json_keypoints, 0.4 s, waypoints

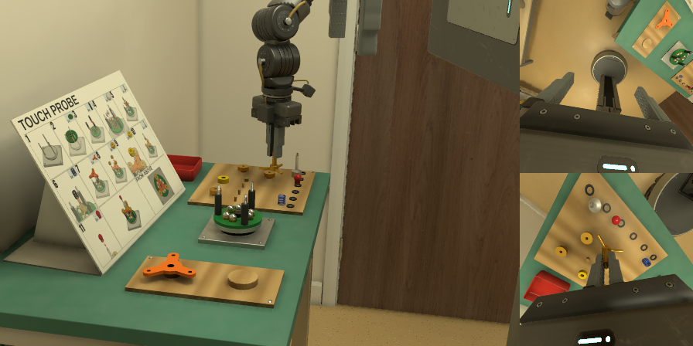R 308 -543 81, 0 0 -100, -57 82 0, 9. L 365 127 452, 0 0 -100, 0 -100 0, 110. Camera 638 967 592, -18 -92 -34, -98 18 3
{"right": {"points": [307.6, -543.6, 200.8, 316.4, -555.2, 80.8, 299.9, -531.3, 80.8]}, "left": {"points": [364.8, 126.5, 572.5, 364.9, 61.6, 452.4, 364.8, 191.6, 452.5]}}

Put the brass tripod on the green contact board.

{"right": {"points": [372.2, -418.9, 259.1, 383.5, -424.6, 139.1, 361.3, -412.5, 139.1]}, "left": {"points": [365.3, 127.8, 572.3, 365.4, 62.7, 452.3, 365.1, 192.7, 452.2]}}
